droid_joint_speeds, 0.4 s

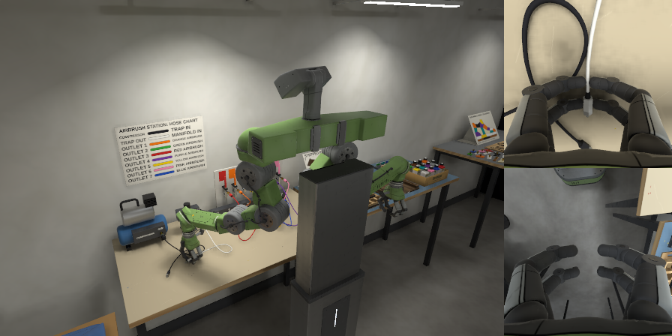R joints 102 -41 86 73 108 161 11, 17 -512 195, 0 0 -100, 100 -8 0, 25, tips 18 -21 131, 18 21 130, -18 21 131, -18 -21 131. L joints 29 -23 75 29 31 -98 22, 420 383 -2, 1 -1 -100, -93 -36 0, 3, tips 18 8 131, 18 -10 131, -18 -14 131, -18 15 130. Torso joints 832. Base. Camera -776 668 982, 81 -43 -39, -48 -88 -3

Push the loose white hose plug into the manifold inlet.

[0.00, 0.00, 0.00, 0.00, 0.00, 0.00, 0.00, 0.80, 0.000, 0.000, 0.000, 0.000, 0.000, 0.000, 0.000, 0.000, 0.000, 0.000, 0.000, 0.000, 0.00, -0.03, 0.04, 0.01, 0.02, -0.04, 0.01, 1.00, 0.000, -0.008, 0.002, 0.000, 0.000, 0.000, 0.000, 0.000, 0.000, 0.000, 0.000, 0.000, 0.000, 0.000, 0.000, 0.000]
